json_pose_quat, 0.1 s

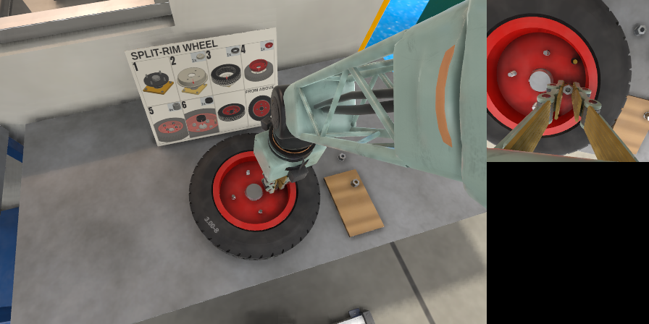R 614 -254 897, 0 0 -100, -15 -99 0, 18. Base. Camera 450 -39 1575, 35 -23 -91, -52 -85 1
{"arm": {"position": [0.614, -0.254, 0.897], "rotation": [0.002, 0.997, -0.076, 0.002], "gripper": 0.018}, "base": [0.000, 0.000, 0.000]}

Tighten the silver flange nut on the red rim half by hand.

{"arm": {"position": [0.613, -0.253, 0.897], "rotation": [0.002, 0.968, -0.251, -0.001], "gripper": 0.010}}
